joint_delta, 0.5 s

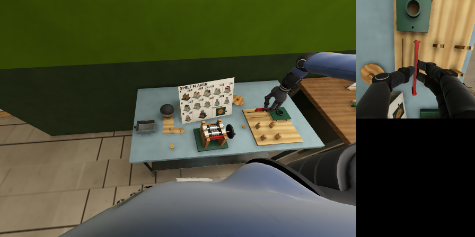R joints 93 82 -118 91 -65 -1 -74, 565 -768 139, -1 0 -100, -99 12 1, 1, tips 0 -12 176, 15 12 178, -15 12 178. Torso joints 926. Base. Camera 123 -26 895, 53 -10 -84, -20 -98 -1

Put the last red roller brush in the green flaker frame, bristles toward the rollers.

R517495536589421484580499t500508497i500491496m500492497 B500500500
